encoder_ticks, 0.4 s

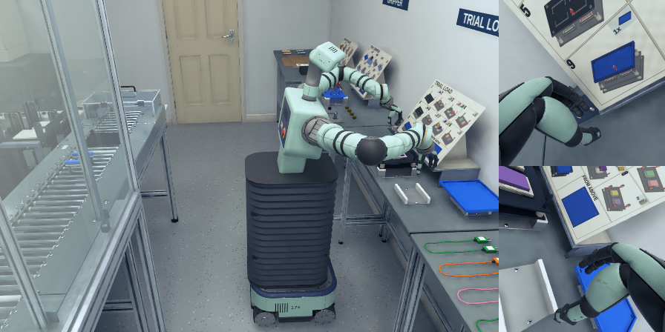R joints 67 98 -55 121 107 -56 28, 473 -291 141, 0 0 -100, 85 53 0, 66, tips 13 0 105, 18 78 105, 3 78 105. L joints 95 72 -80 117 88 -94 117, 535 218 127, 1 1 -100, -96 -29 -1, 27, tips 13 -19 105, 18 -58 105, 4 -59 105. Torso joints 210. Base. Camera -231 -1599 877, 1 88 -47, 100 -3 -3
2815,3165,1419,3429,3268,1415,2365,66,13,0,105,18,78,105,3,78,105,3126,2866,1135,3385,3046,983,3378,27,13,-19,105,18,-58,105,4,-59,105,210,0,0,2048

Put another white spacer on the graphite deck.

2815,3165,1420,3430,3268,1415,2366,66,13,0,105,18,79,105,3,78,105,3037,2855,1146,3168,2966,1114,3226,28,13,-20,104,18,-60,105,4,-60,105,210,0,0,2048
